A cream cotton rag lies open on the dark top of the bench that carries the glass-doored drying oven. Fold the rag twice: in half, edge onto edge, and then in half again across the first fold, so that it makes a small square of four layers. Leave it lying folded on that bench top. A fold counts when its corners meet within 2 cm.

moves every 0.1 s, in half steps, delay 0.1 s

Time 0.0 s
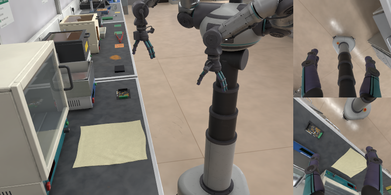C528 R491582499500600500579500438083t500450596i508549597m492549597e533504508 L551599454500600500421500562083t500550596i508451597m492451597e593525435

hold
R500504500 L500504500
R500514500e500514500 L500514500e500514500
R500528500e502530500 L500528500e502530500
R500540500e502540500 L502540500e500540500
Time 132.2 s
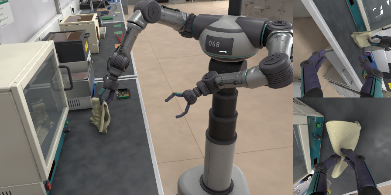C528 R452620469455583467566556550000t500493596i508502597m492502597e500542505 L517621455415550485450429550060t500536596i508465597m492465597e592577428

R537532532481500524500e565548430
R535532528484500522500e541552456
R537534528486500521500e519546476
R537532528488500517500
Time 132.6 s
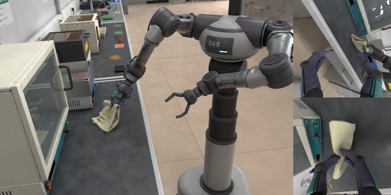C528 R460628476442569457555572541000t500493596i508502597m492502597e514551489 L517621454415550485450429550060t500536596i508465597m492465597e592577428

R534528526491500513500
R532524523493500511500e505534492
R528520521495500508500e490522503
R524516519495500506500e487514505
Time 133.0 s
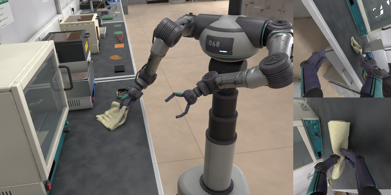C528 R467634481435559452547581536000t500493596i508502597m492502597e516559486 L517621454415550485450429550060t500536596i508465597m492465597e592577428

R519512514e498514500
R510504505498500502500e502506498
hold
hold
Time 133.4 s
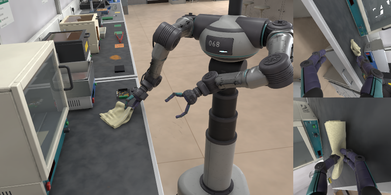C528 R471636484433556451545583534000t500493596i508502597m492502597e515562486 L517621454415550485450429550060t500536596i508465597m492465597e592577428

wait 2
Rt500510495i500493496m500494496
Rt500503498i500501499m500502499
Rt500494500i500510500m500510500
Rt500491500i500513500m500512500
Rt500491500i500513500m500512500
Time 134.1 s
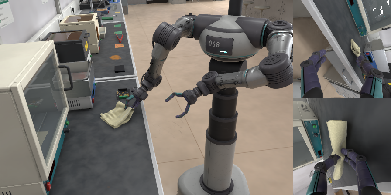C528 R471636484433556451545583534001t500492595i508504596m492505596e515562486 L517621454415550485450429550060t500536596i508465597m492465597e592577428

Rt500495500i500507500m500507500
hold
hold
hold
R500498502m500499500
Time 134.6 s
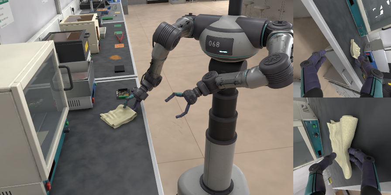C528 R471636484433556451545583534021t500484596i508516597m492516596e515562486 L517621454415550485450429550060t500536596i508465597m492465597e592577428

R507494507t500498500i500502500m500501500
R521492514
R530490521500500498500t500496500i500504500m500504500
R532484525502500498500t500494500i500506500m500507500
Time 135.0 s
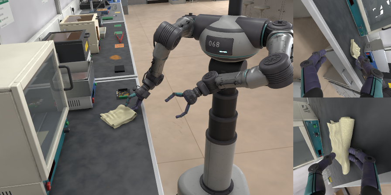C528 R474635486434556450545583534023t500482596i508517597m492517596e516562486 L517621454415550485450429550060t500536596i508465597m492465597e592577428

R524466519507500493500t500491500i500509500m500510500e504456504
R511442509512500483500t500489500i500511500m500511500e496408522
R496430496517500476500t500499500i500502500m500501500e500382536
R483428486521500470500t500499500i500502500m500502500
